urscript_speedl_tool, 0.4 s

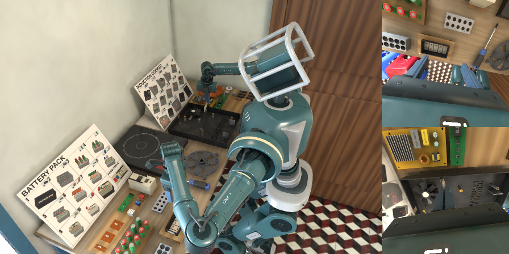R 55 957 1394, 0 100 0, 97 0 -26, 2. L -96 886 697, 0 100 1, 40 -1 91, 80. Base. Camera 1856, -3 64 77, 100 4 0

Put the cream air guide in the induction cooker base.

speedl(in_tool([-0.040, -0.027, 0.080, 0.01, 0.01, 0.31]), a=5) # right
rq_move(255) # right
speedl(in_tool([0.000, 0.000, 0.000, 0.00, 0.00, 0.00]), a=5) # left
rq_move(70) # left
set_base([0.000, 0.000, 0.000])
